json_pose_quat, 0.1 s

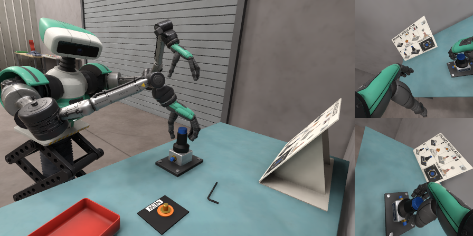R 673 -95 113, 0 0 -100, 89 46 0, 48, tips 15 15 124, 21 78 125, 4 78 125, -13 79 122, -28 81 109. L 598 118 296, 0 0 -100, -100 0 0, 96, tips 15 12 123, 21 -106 124, 4 -106 125, -13 -107 122, -28 -104 102. Camera 849 -761 399, -27 91 -31, 95 31 7
{"right": {"position": [0.673, -0.095, 0.113], "rotation": [0.000, 0.520, 0.854, 0.002], "gripper": 0.048, "thumb": [0.015, 0.015, 0.124], "index": [0.021, 0.078, 0.125], "middle": [0.004, 0.078, 0.125], "ring": [-0.013, 0.079, 0.122], "little": [-0.028, 0.081, 0.109]}, "left": {"position": [0.598, 0.118, 0.296], "rotation": [0.000, 0.707, -0.707, 0.000], "gripper": 0.096, "thumb": [0.015, 0.012, 0.123], "index": [0.021, -0.106, 0.124], "middle": [0.004, -0.106, 0.125], "ring": [-0.013, -0.107, 0.122], "little": [-0.028, -0.104, 0.102]}}

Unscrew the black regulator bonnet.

{"right": {"position": [0.673, -0.094, 0.112], "rotation": [0.000, 0.586, 0.811, 0.002], "middle": [0.004, 0.079, 0.125]}}
